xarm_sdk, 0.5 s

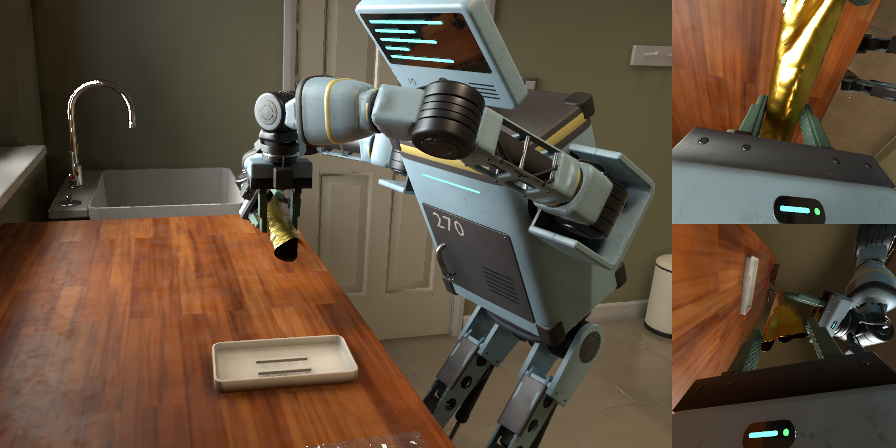R 474 -185 148, 27 96 0, -48 14 87, 63. L 507 -76 151, 1 0 -100, -96 28 -1, 45. Camera 1014 936 495, -51 -81 -29, -85 52 4
right.set_servo_cartesian([473.7, -185.3, 147.9, 89.9, 29.8, 164.0])
right.set_gripper_position(490)
left.set_servo_cartesian([507.0, -76.4, 151.2, -179.5, 0.1, -106.4])
left.set_gripper_position(348)

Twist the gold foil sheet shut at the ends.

right.set_servo_cartesian([473.6, -185.3, 147.9, 89.9, 29.8, 164.0])
right.set_gripper_position(394)
left.set_servo_cartesian([506.8, -76.3, 151.8, -179.5, 0.1, -106.4])
left.set_gripper_position(310)
